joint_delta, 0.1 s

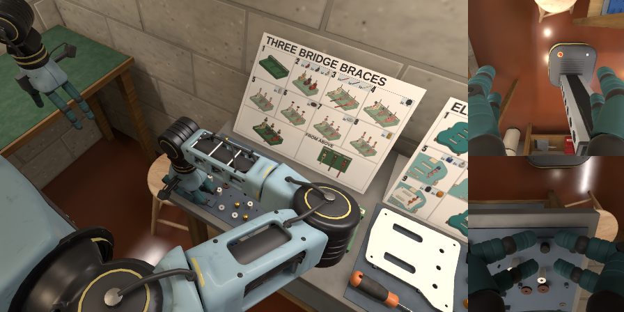R joints 77 35 -98 119 73 -81 -4, 356 -75 886, 0 0 -100, 1 100 0, 16, tips 19 -16 109, 19 16 109, -19 16 109, -19 -16 109. L joints -7 126 13 140 -62 66 -39, 318 251 1047, 0 0 -100, 0 -100 0, 112, tips 19 66 131, 19 -66 131, -19 -66 131, -19 66 131. Torso joints 730. Base. Camera 93 -344 1553, 51 29 -81, 52 -86 2

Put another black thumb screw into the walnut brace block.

R500498492497496508501501t500500500i500500500m500500500r500500500 B500500500
